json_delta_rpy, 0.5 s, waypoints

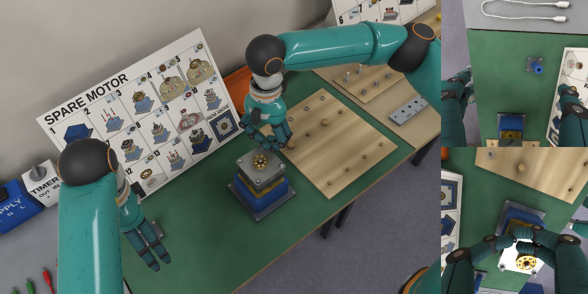R 548 -94 127, -5 9 -99, -99 -15 4, 1, tips 0 -10 130, 12 7 131, -12 9 132. L 596 225 172, 0 0 -100, 97 -25 0, 126, tips 0 76 146, 12 -74 147, -12 -74 147. Base. Camera 277 262 778, 44 -36 -82, -75 -65 -11

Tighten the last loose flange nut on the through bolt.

{"right": {"position": {"x": -0.7, "y": 0.8, "z": -1.0}, "rotation": {"roll": -0.5, "pitch": 0.7, "yaw": -7.7}, "thumb": {"thumb_x": 0.0, "thumb_y": 16.9, "thumb_z": -14.2}, "index": {"index_x": 0.0, "index_y": -13.4, "index_z": -10.1}, "middle": {"middle_x": 0.0, "middle_y": -16.1, "middle_z": -11.3}}, "left": {"position": {"x": -0.1, "y": 0.4, "z": -0.3}, "thumb": {"thumb_x": 0.0, "thumb_y": -0.1, "thumb_z": 0.0}, "index": {"index_x": 0.0, "index_y": 0.1, "index_z": 0.1}, "middle": {"middle_x": 0.0, "middle_y": 0.1, "middle_z": 0.1}}}
